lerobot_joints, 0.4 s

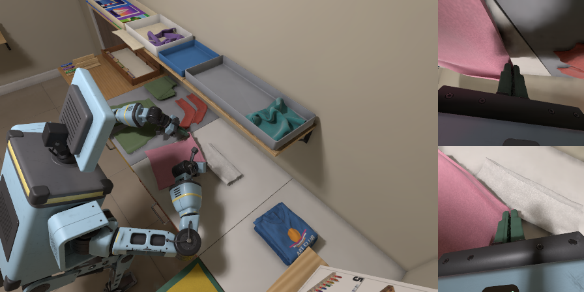R joints 105 43 -72 109 39 -63 -152, 655 -155 812, 74 23 -64, 52 -80 32, 3. L joints 103 31 -65 86 61 -51 -170, 713 83 805, 59 -50 -63, 65 76 1, 3. Torso joints 259. Base. Camera 194 -767 1831, 44 49 -75, 77 -64 3
{"right_j1.pos": 105.1, "right_j2.pos": 43.4, "right_j3.pos": -72.2, "right_j4.pos": 109.4, "right_j5.pos": 38.8, "right_j6.pos": -63.4, "right_j7.pos": -151.8, "right_grip.pos": 3, "left_j1.pos": 103.3, "left_j2.pos": 30.7, "left_j3.pos": -65.1, "left_j4.pos": 86.1, "left_j5.pos": 60.8, "left_j6.pos": -50.7, "left_j7.pos": -169.6, "left_grip.pos": 3, "t1.pos": 258.6, "forward.pos": 0.0, "left.pos": 0.0, "turn_left.pos": 0.0}

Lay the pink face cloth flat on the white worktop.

{"right_j1.pos": 104.2, "right_j2.pos": 43.0, "right_j3.pos": -72.4, "right_j4.pos": 108.3, "right_j5.pos": 37.6, "right_j6.pos": -63.0, "right_j7.pos": -150.8, "right_grip.pos": 1, "left_j1.pos": 103.0, "left_j2.pos": 29.6, "left_j3.pos": -65.3, "left_j4.pos": 83.7, "left_j5.pos": 60.9, "left_j6.pos": -50.1, "left_j7.pos": -170.0, "left_grip.pos": 2, "t1.pos": 258.7, "forward.pos": 0.1, "left.pos": 0.0, "turn_left.pos": 0.0}
